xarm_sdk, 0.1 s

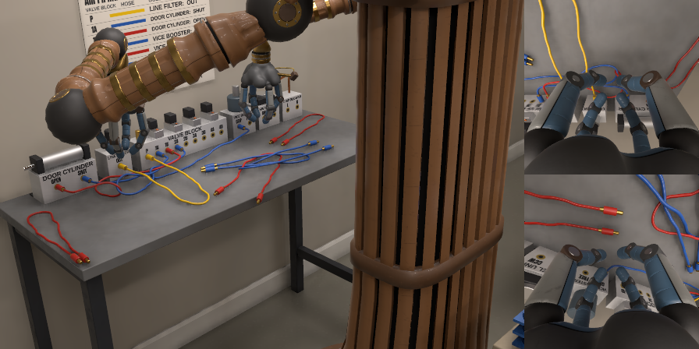R 691 -229 95, 5 2 -100, 29 96 3, 34, tips 0 -27 179, 30 -2 180, 0 26 179, -27 0 179. L 648 306 149, 5 0 -100, -71 70 -3, 33, tips 0 26 179, 26 0 179, 0 -27 179, -27 0 179. Base. Camera -836 1109 766, 69 -60 -40, -67 -74 -4
right.set_servo_cartesian([691.4, -229.4, 94.9, 178.1, 2.3, 163.2])
right.set_gripper_position(146)
right.move_thumb(0.0, -26.9, 178.8)
right.move_index(29.6, -2.2, 179.5)
right.move_middle(-0.1, 26.3, 179.0)
right.move_ring(-27.3, 0.3, 179.1)
left.set_servo_cartesian([648.3, 305.9, 148.8, -178.1, 2.0, -134.6])
left.set_gripper_position(144)
left.move_thumb(0.0, 25.9, 179.1)
left.move_index(26.4, 0.0, 179.0)
left.move_middle(0.0, -26.8, 178.9)
left.move_ring(-26.7, 0.0, 178.9)
base.move(0.0, 0.0, 0.0)

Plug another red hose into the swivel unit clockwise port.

right.set_servo_cartesian([678.5, -240.0, 97.9, 177.8, 2.0, 179.2])
right.set_gripper_position(144)
right.move_thumb(0.0, -27.4, 179.0)
right.move_index(26.8, -0.8, 178.7)
right.move_middle(0.1, 26.5, 179.0)
right.move_ring(-26.8, 0.2, 178.9)
left.set_servo_cartesian([649.4, 305.6, 148.4, -178.1, 1.9, -134.6])
left.move_thumb(0.0, 25.4, 179.2)
left.move_index(26.3, 0.0, 179.0)
left.move_middle(-0.2, -26.8, 178.8)
left.move_ring(-27.0, 0.2, 179.0)
